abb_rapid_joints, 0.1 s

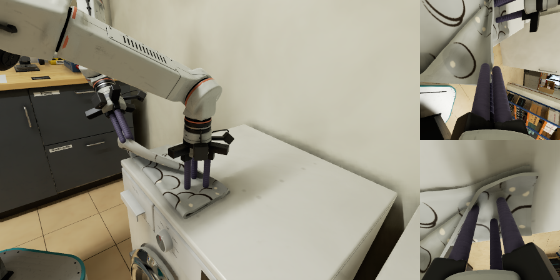R joints 112 -15 31 51 -5 -75 -20, 712 82 29, 0 1 -100, 98 -20 0, 40. L joints 155 46 7 143 -17 17 29, 507 138 113, 56 -56 -61, 43 -44 79, 8. Torso joints 693. Camera 777 -424 406, -6 90 -44, 99 10 6
T_ROB_R: MoveAbsJ [111.7,-14.8,30.6,50.9,-4.6,-75.2,-20.2], vmax, fine, tool0;
T_ROB_R: g_MoveTo 40.2;
T_ROB_L: MoveAbsJ [155.1,46.2,7.4,143.0,-16.9,16.7,28.6], vmax, fine, tool0;
T_ROB_L: g_MoveTo 8.0;
Set_torso [693.1];

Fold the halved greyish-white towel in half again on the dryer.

T_ROB_R: MoveAbsJ [111.4,-14.9,30.5,50.8,-4.6,-75.2,-20.2], vmax, fine, tool0;
T_ROB_R: g_MoveTo 40.3;
T_ROB_L: MoveAbsJ [155.0,46.1,7.4,142.9,-16.8,16.6,28.6], vmax, fine, tool0;
T_ROB_L: g_MoveTo 4.9;
